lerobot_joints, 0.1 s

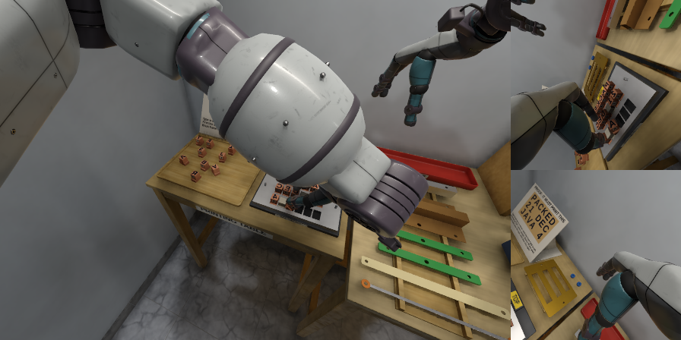R joints 88 64 -28 119 -115 95 -142, 685 -369 254, 0 0 -100, 100 0 0, 119, tips 21 -14 152, 30 130 154, 6 130 154. L joints 143 0 -114 123 59 -96 84, 551 -125 82, 27 56 -78, -88 47 3, 15, tips 22 -33 153, 23 -83 155, 9 -54 93. Torso joints 338. Base. Head -3 46. Camera 243 -5 489, 70 -3 -72, -5 -100 0
{"right_j1.pos": 88.1, "right_j2.pos": 64.4, "right_j3.pos": -28.1, "right_j4.pos": 118.9, "right_j5.pos": -115.3, "right_j6.pos": 94.7, "right_j7.pos": -142.1, "right_grip.pos": 100, "right_thumb_x.pos": 21.3, "right_thumb_y.pos": -13.5, "right_thumb_z.pos": 151.9, "right_index_x.pos": 29.9, "right_index_y.pos": 129.6, "right_index_z.pos": 153.6, "right_middle_x.pos": 5.7, "right_middle_y.pos": 130.2, "right_middle_z.pos": 154.5, "left_j1.pos": 143.4, "left_j2.pos": -0.3, "left_j3.pos": -113.6, "left_j4.pos": 123.1, "left_j5.pos": 59.1, "left_j6.pos": -95.9, "left_j7.pos": 84.1, "left_grip.pos": 13, "left_thumb_x.pos": 21.6, "left_thumb_y.pos": -32.6, "left_thumb_z.pos": 153.0, "left_index_x.pos": 22.8, "left_index_y.pos": -82.8, "left_index_z.pos": 155.1, "left_middle_x.pos": 8.5, "left_middle_y.pos": -54.1, "left_middle_z.pos": 92.7, "t1.pos": 338.2, "forward.pos": 0.0, "left.pos": 0.0, "turn_left.pos": 0.0, "pan.pos": -2.8, "tilt.pos": 45.8}

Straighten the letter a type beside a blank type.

{"right_j1.pos": 88.1, "right_j2.pos": 64.3, "right_j3.pos": -28.1, "right_j4.pos": 118.8, "right_j5.pos": -115.3, "right_j6.pos": 94.7, "right_j7.pos": -142.1, "right_grip.pos": 100, "right_thumb_x.pos": 21.3, "right_thumb_y.pos": -13.4, "right_thumb_z.pos": 152.0, "right_index_x.pos": 30.0, "right_index_y.pos": 129.5, "right_index_z.pos": 153.6, "right_middle_x.pos": 5.7, "right_middle_y.pos": 130.2, "right_middle_z.pos": 154.5, "left_j1.pos": 139.2, "left_j2.pos": -4.6, "left_j3.pos": -112.4, "left_j4.pos": 120.3, "left_j5.pos": 58.0, "left_j6.pos": -104.9, "left_j7.pos": 86.6, "left_grip.pos": 13, "left_thumb_x.pos": 21.7, "left_thumb_y.pos": -32.6, "left_thumb_z.pos": 153.0, "left_index_x.pos": 22.6, "left_index_y.pos": -82.6, "left_index_z.pos": 155.1, "left_middle_x.pos": 8.9, "left_middle_y.pos": -54.5, "left_middle_z.pos": 92.5, "t1.pos": 337.8, "forward.pos": -0.1, "left.pos": 0.0, "turn_left.pos": 0.0, "pan.pos": -2.9, "tilt.pos": 45.8}
